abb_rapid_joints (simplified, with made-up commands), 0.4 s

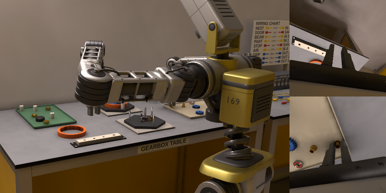R joints 82 49 -90 66 -93 83 -137, 537 -370 878, 0 -1 -100, 43 90 -1, 15. L joints 113 82 -97 126 102 -101 42, 320 330 1021, 0 0 -100, 4 100 0, 20. Torso joints 397. Base. Camera -666 1165 1409, 65 -72 -25, -73 -68 4
T_ROB_R: MoveAbsJ [82.4,49.1,-89.7,66.1,-92.7,83.2,-137.4], v10, fine, tool0;
T_ROB_R: g_MoveTo 15.1;
T_ROB_L: MoveAbsJ [113.2,82.5,-97.4,126.3,101.7,-100.6,42.3], v10, fine, tool0;
T_ROB_L: g_MoveTo 19.7;
Set_torso [397.1];
Set_base [0.0,0.0,0.0];

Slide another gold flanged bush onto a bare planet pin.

T_ROB_R: MoveAbsJ [82.8,49.2,-89.6,66.3,-92.6,83.7,-137.3], v10, fine, tool0;
T_ROB_R: g_MoveTo 0.1;
Set_base [-0.2,0.0,0.0];
